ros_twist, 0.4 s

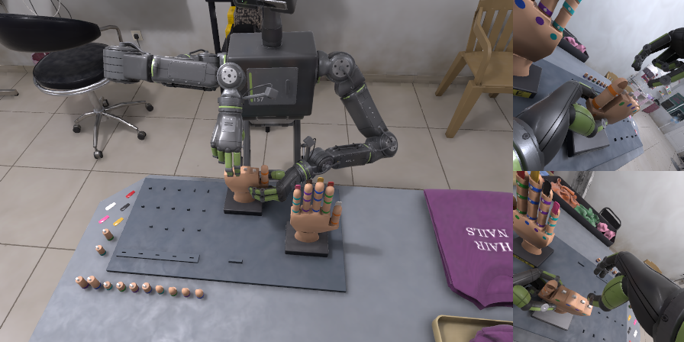R 437 -101 226, 8 -3 -100, 99 -8 8, 41, tips 15 19 124, 24 75 125, 7 75 125, -10 40 66, -21 40 59. L 410 -59 103, -9 -99 -15, -100 9 -1, 22, tips 15 -28 124, 23 -65 125, 7 -65 125, -11 -43 56, -22 -41 51. Base. Camera 1028 -11 871, -66 -4 -75, -2 100 -4

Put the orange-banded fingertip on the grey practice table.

right_twist: {linear: {x: -0.055, y: 0.162, z: -0.027}, angular: {x: 0.00, y: 0.00, z: 0.00}}
right_gripper: {position: 0.041}
right_thumb: {thumb_x: 0.000, thumb_y: 0.000, thumb_z: 0.000}
right_index: {index_x: 0.000, index_y: 0.000, index_z: 0.000}
right_middle: {middle_x: 0.000, middle_y: 0.000, middle_z: 0.000}
right_ring: {ring_x: 0.000, ring_y: 0.000, ring_z: 0.000}
right_little: {little_x: 0.000, little_y: 0.000, little_z: 0.000}
left_twist: {linear: {x: 0.001, y: 0.002, z: 0.000}, angular: {x: 0.00, y: 0.00, z: 0.00}}
left_gripper: {position: 0.007}
left_thumb: {thumb_x: 0.000, thumb_y: 0.000, thumb_z: 0.000}
left_index: {index_x: 0.000, index_y: 0.000, index_z: 0.000}
left_middle: {middle_x: 0.000, middle_y: 0.000, middle_z: 0.000}
left_ring: {ring_x: 0.000, ring_y: 0.000, ring_z: 0.000}
left_little: {little_x: 0.000, little_y: 0.000, little_z: 0.000}
cmd_vel: {linear: {x: 0.000, y: 0.000}, angular: {z: 0.000}}
